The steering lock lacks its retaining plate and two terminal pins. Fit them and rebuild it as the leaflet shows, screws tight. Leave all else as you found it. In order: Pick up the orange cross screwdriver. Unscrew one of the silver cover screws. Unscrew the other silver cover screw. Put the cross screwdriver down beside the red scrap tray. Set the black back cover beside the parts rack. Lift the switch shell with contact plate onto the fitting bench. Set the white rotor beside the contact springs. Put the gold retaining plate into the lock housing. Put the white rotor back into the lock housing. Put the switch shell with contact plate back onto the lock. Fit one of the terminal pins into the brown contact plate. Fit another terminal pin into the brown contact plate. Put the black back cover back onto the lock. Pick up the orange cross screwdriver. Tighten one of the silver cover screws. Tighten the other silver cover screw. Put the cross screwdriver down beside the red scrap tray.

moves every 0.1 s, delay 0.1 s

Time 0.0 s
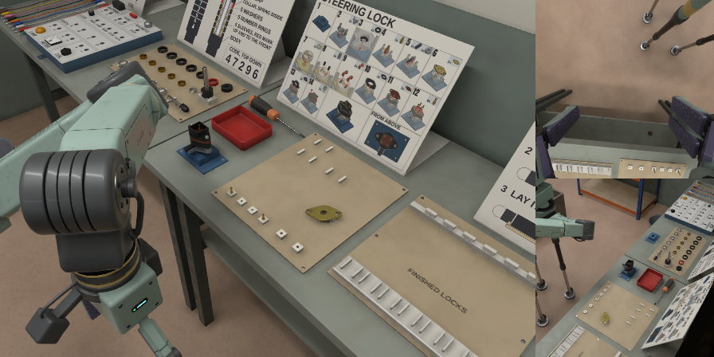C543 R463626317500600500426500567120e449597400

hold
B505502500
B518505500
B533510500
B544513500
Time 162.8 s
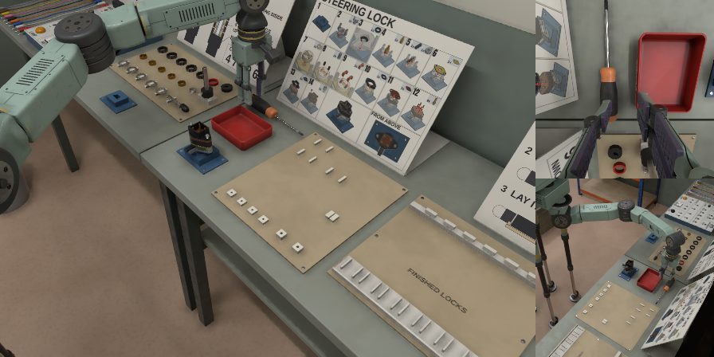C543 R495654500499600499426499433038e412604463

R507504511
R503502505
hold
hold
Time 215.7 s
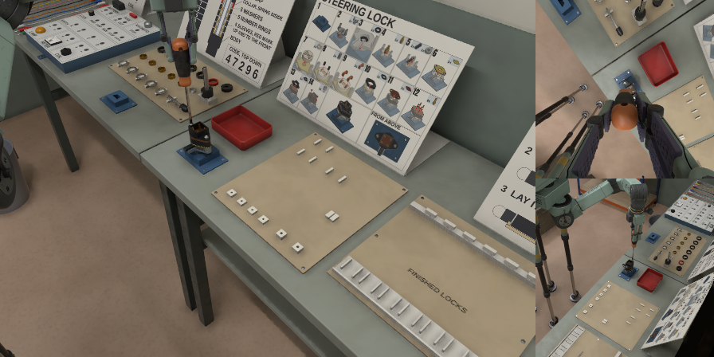C543 R459607461500600500600500505031e376581459

R501501501500557500500e500498499
R501501501500556500500e501500500
R501501500500557500500e500499500
R501501500500556500500e500499500
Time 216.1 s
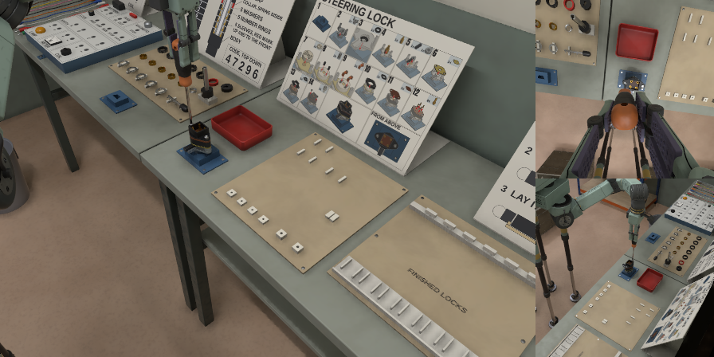C543 R460607461500600500569500428031e376581459

R500501500500558500500e500501500
R500501500500557500500e499499499
R500501500500557500500e501502501
R500501500500556500500e500499500
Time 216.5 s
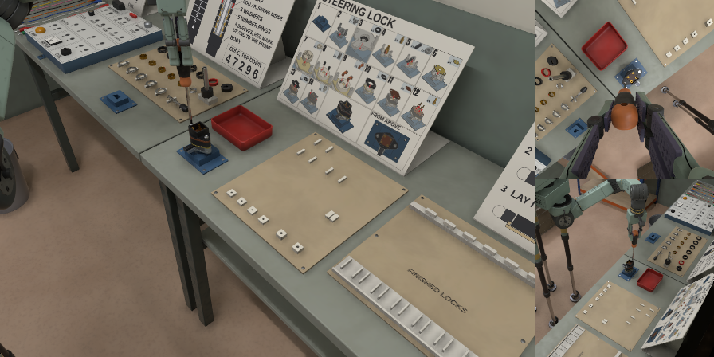C543 R460607461500600500492500400031e376580459

R501501500500558500500e500500500
R500501500500556500500e500500500
R500501500501556500500e500500500
R500501499501556500500e500502501
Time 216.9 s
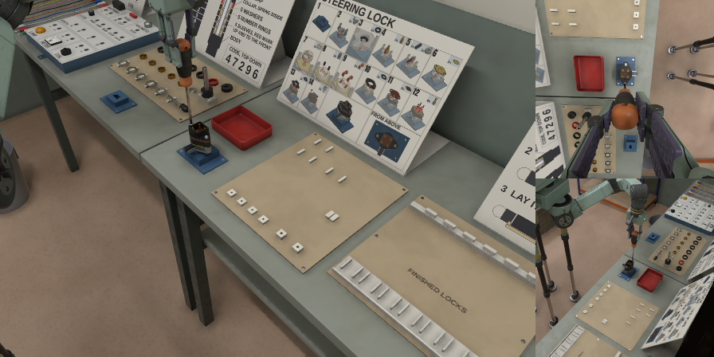C543 R460607461500600500420500440031e376581459

R500501499500557500500e499498499
R500501500500556500500e501502501
R500501500500557500500e500502501
R500501500500558500500e501503501
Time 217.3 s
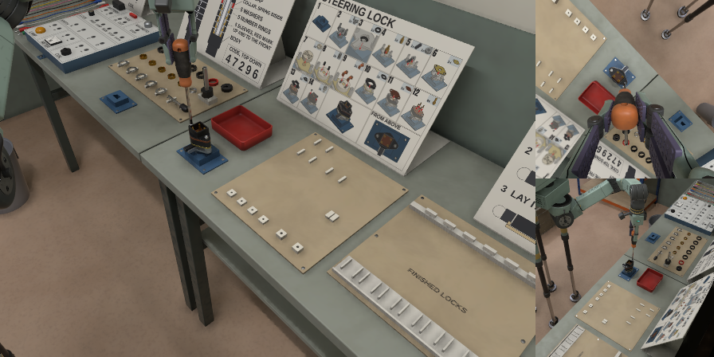C543 R460607460500600500402500519031e376581459

R500501500500556500500e499500500
R500501500500557500500e501506503
R500501500500554500500
R500501500500533500500
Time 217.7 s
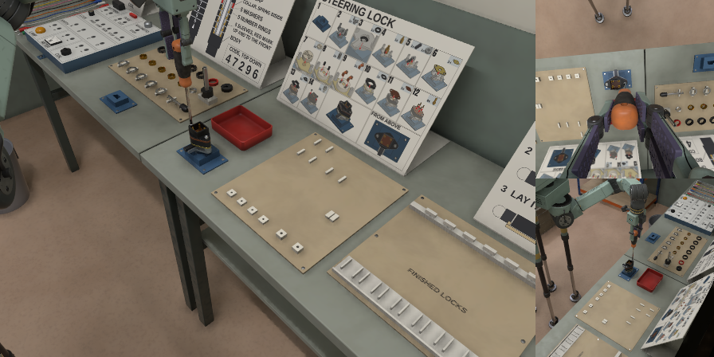C543 R460607460500600500441500581031e377582460

hold
hold
R500501500500500500500
hold
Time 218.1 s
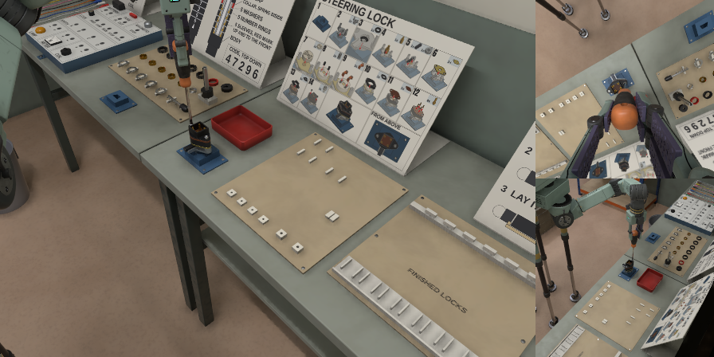C543 R460607460500600500477500597031e378585461

hold
R500498500
R500496500500496500500
R500495500500475500500
R500497500500453500500
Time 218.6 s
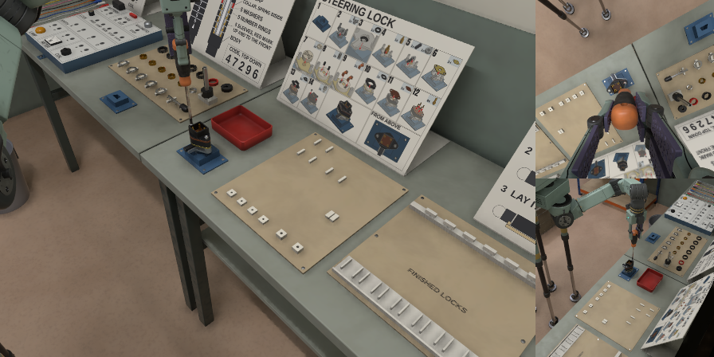C543 R460606460500600500471500596031e378584461

R500499500500444500500e491477488
R501500500500442499500
R501499501500442499500
R500499501500441500500e496486492
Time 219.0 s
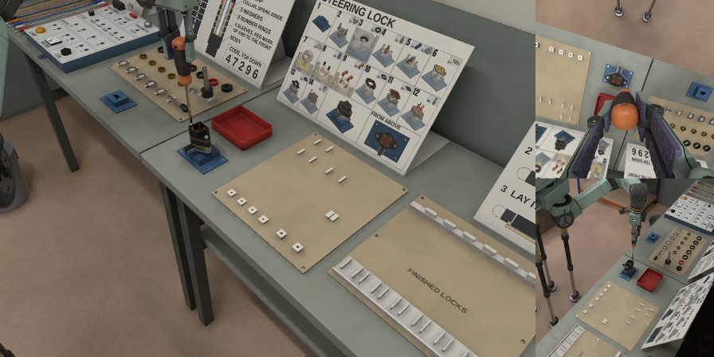C543 R460606460500600500410500544031e375576457

R500500500500440500500e499495497
R501500500500442500500e499498499
R500500501500441500500e500499499
R500499501500441500500e499499499
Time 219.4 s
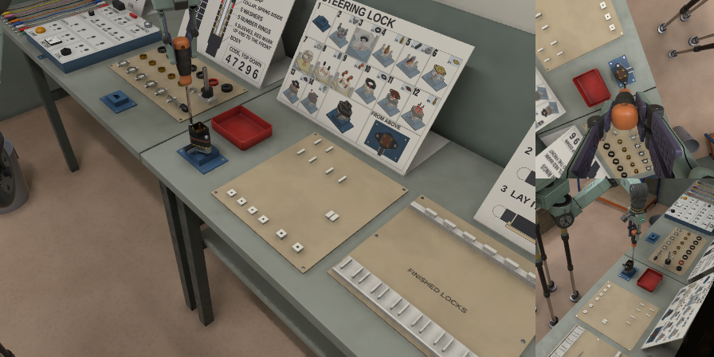C543 R460606461500600500409500459031e374572455

R500500500500441500500e499500500
R500500500500441500500e500503502
R499500500500441500500e499499499
R499500501500441500500e499498498
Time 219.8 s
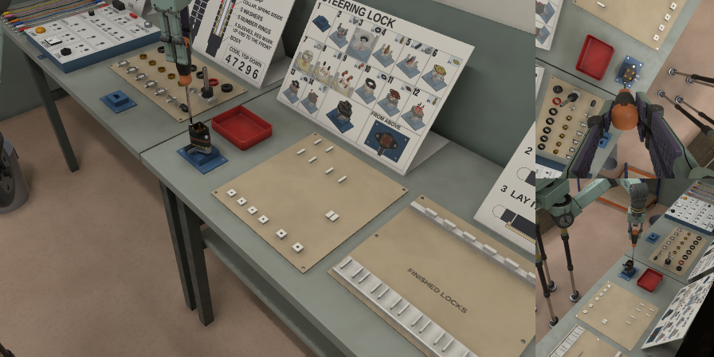C543 R460606461500600500473500404031e374572455

R499499500500440500500e500501500
R500500500500441500500e500502501
R500500500500441500500e499500500
R500500500500441500500e500501501
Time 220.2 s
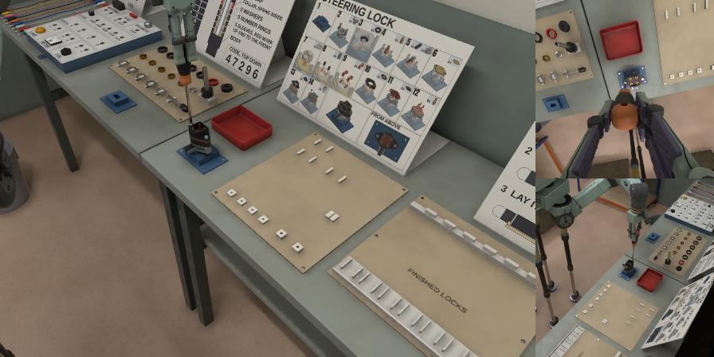C543 R460606461500600500557500418031e374572454

R499499500500442500500e499498499
R499500500500441500500e499498499
R499500499500441500500e500501501
R500500499500445500500e499499499
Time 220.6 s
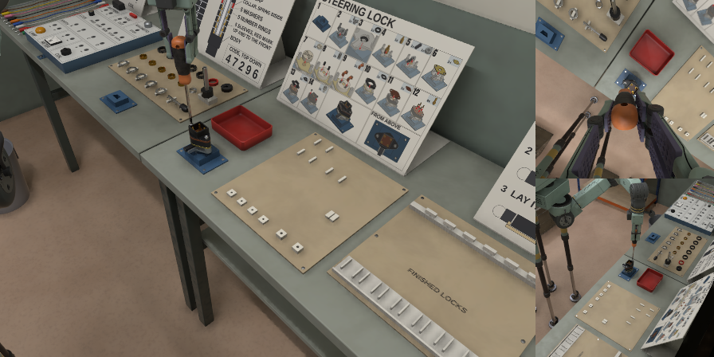C543 R459606461500600500600500491031e373571454

R500500500500465500500
hold
R500499500500498500500
hold
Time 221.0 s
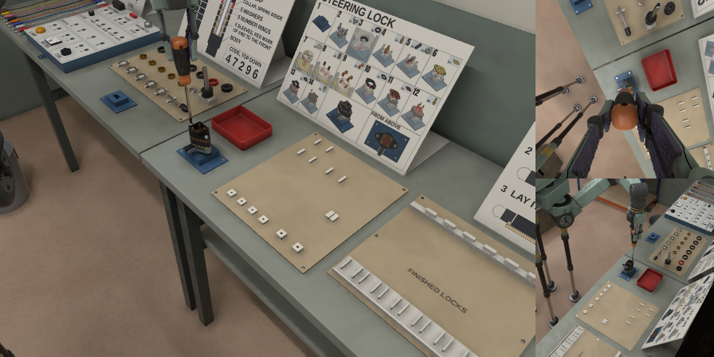C543 R459606461500600500595500532031e373571453

hold
R500503500
R500506500500504500500
R500504500500524500500
R501501501500546500500
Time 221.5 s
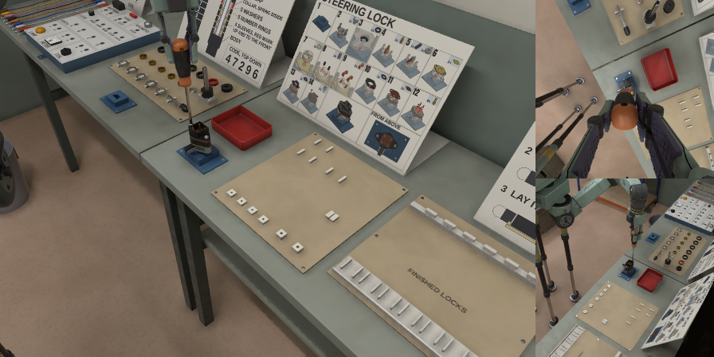C543 R459607461500600500597500526031e373571454

R501501501500556500500
R501501500500559500500
R500501500500559500500e504513507
R500501500500558500500e502506503
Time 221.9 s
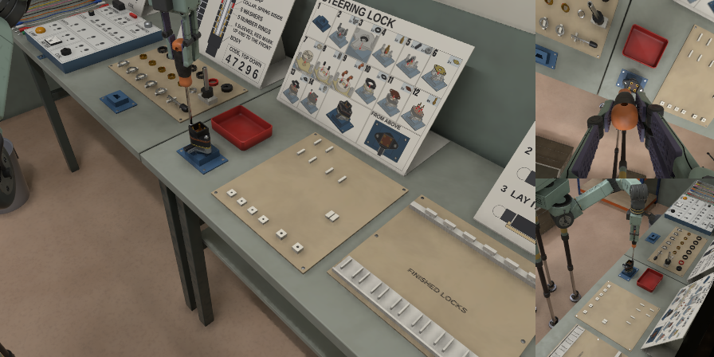C543 R460607461500600500585500447031e376579459

R500501500500559500500e500503501
R501501500500559500500e500500500
R501501500500559500500e501501501
R501501500500559500500e500500500
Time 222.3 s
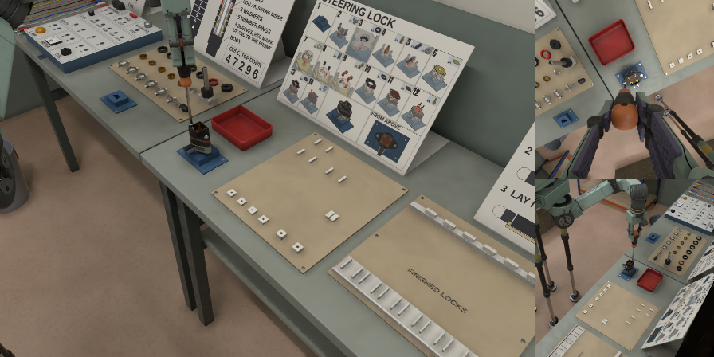C543 R460607461500600500513500401031e376581459

R500501500500559500500e501501500
R500501500500559500500e500499499
R500501500500559500500e500499500
R500501500501558500500e500501501
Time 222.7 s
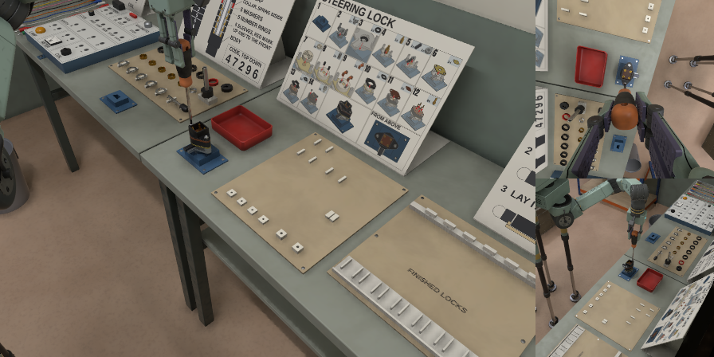C543 R460607461500600500433500426031e376581459

R500501499501559500500e500499500
R501501499500559500500e501502501
R500501500500559500500e499499499
R500501500500559500500e498497498
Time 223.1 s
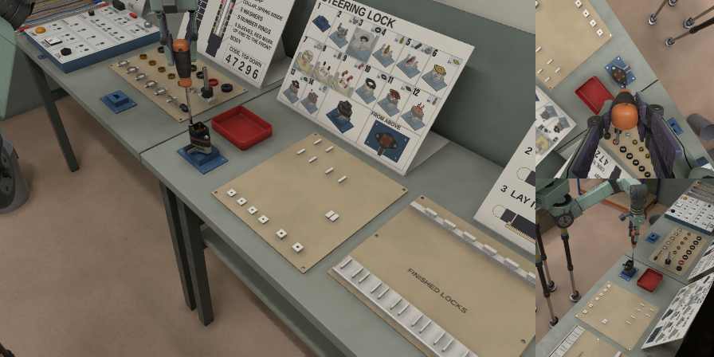C543 R460607460500600500400500505031e377581460

R500501500500558500500e499500500
R500501500500558500500e498499499
R500501500500558500500e500505502
R500501500500554500500
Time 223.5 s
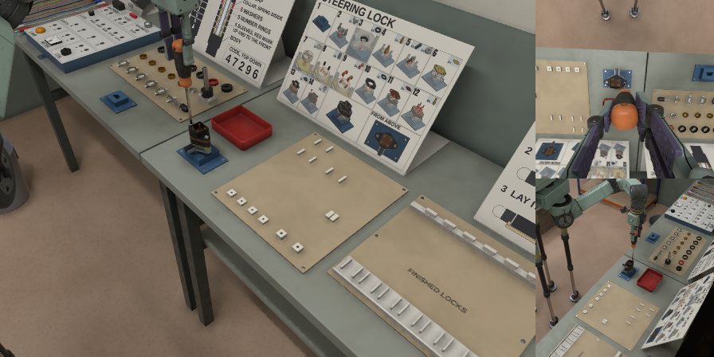C543 R460607460500600500438500579031e376580459

R500498500500536500500
R500496500500510500500
R500495500500477499500
R500497500500453499500e491479490
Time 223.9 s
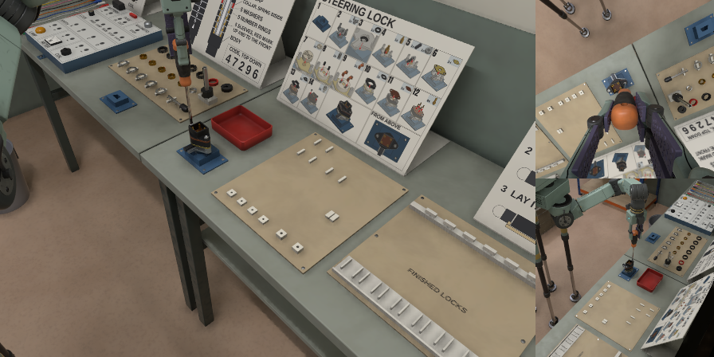C543 R460606460500600500470500595031e378584461

R500499500500444500500
R500500500500442500500e495483491
R501500500500441500500
R501500500500441500500
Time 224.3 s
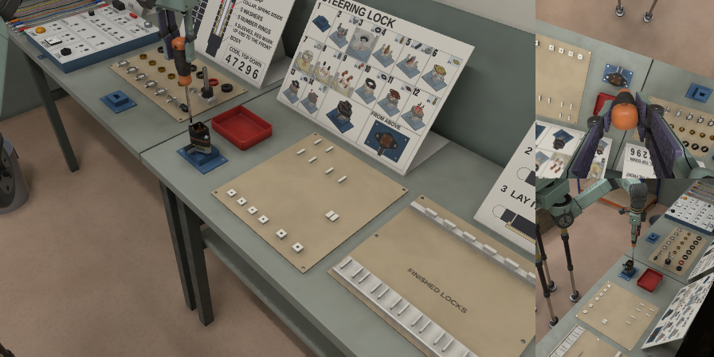C543 R460606460500600500409500542031e375576457

R500499500500441500500e497490494
R500499501500441499500e499502501
R500500501500442499500e500504502
R500500500500442500500e500500500
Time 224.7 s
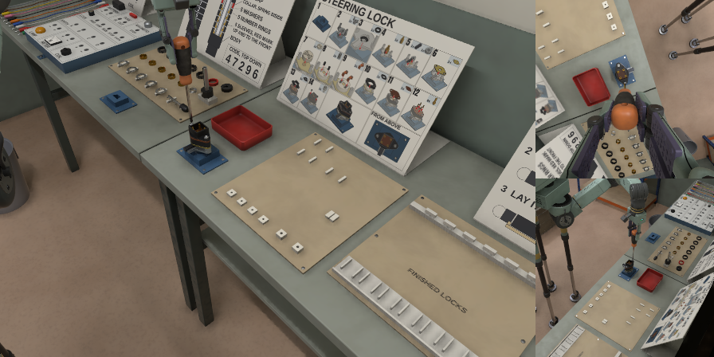C543 R460606461500600500409500458031e374572454

R500499500500441500500e501501501
R500500500500441500500e500499499
R500501501500441500500e500498498
R499500500500442500500e500501501
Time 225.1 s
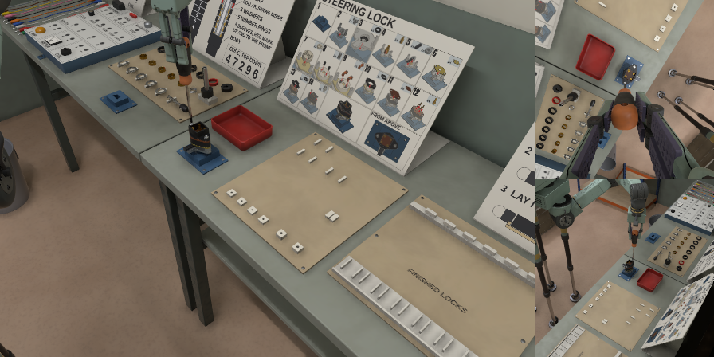C543 R460606461500600500475500403031e374572454

R499499500500442500500e500503502
R500500500500442500500e500499499
R500500500500441500500e500499499
R499499500500442500500e499499499
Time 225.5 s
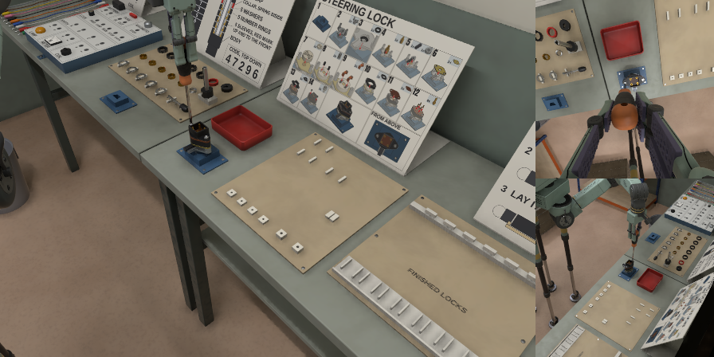C543 R460606461500600500558500419031e374572454

R499500500500442500500e499499500
R500500500500441500500e499498499
R500500500500442500500e500501501
R500500500500445500500e499501500
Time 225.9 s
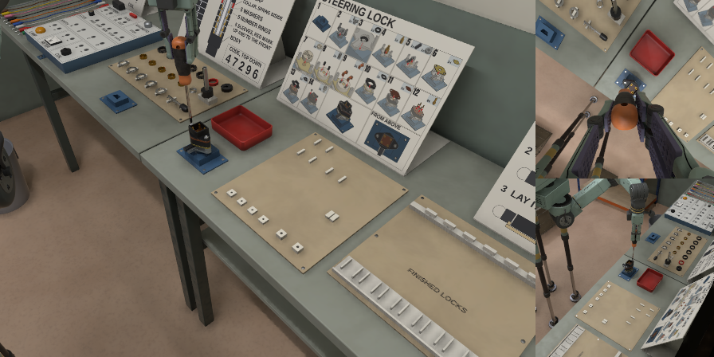C543 R460606461500600500600500492031e373571454

R500500499500466500500e499501500
R500499499500487500500
R500499500
hold
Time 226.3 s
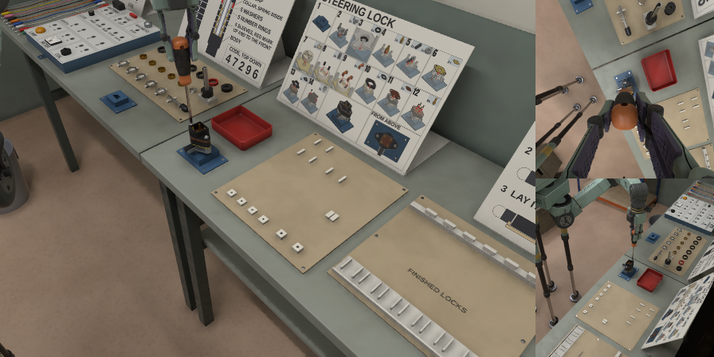C543 R460606461500600500594500533031e373572454

R500501500500500500500
R500503500
R500505500500504500500
R500504500500524500500
R500501500500546500500
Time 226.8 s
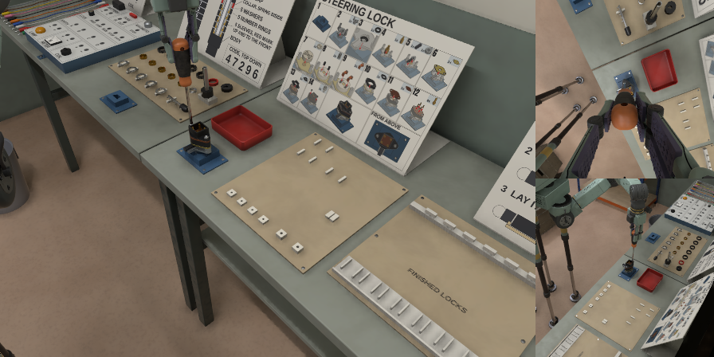C543 R460607461500600500595500531031e373572455

R501501501500556500500
R500501501500559500500
R500501500500560500500e504512506
R500501500500559500500e499498499
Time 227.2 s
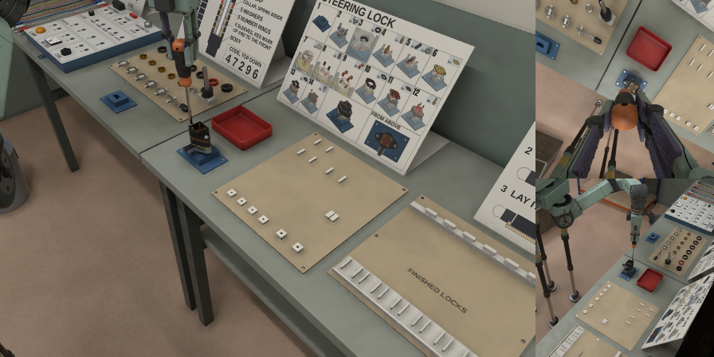C543 R460607461500600500590500457031e376580459

R501501500500559500500e500499500
R500501500500559500500e500502501
R500501500500559500500e501500500
R500501500500558500500e501500500
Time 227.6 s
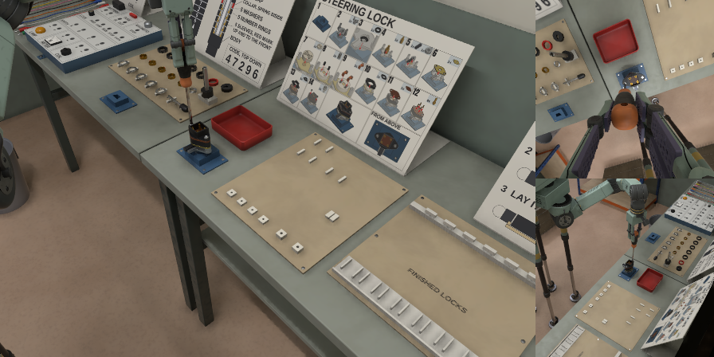C543 R460607461500600500524500403031e376581459

R500501500500559501500e500500500
R500501501500559501500e501502501
R500501501500560500500e500500500
R500501500500559500500e500501500
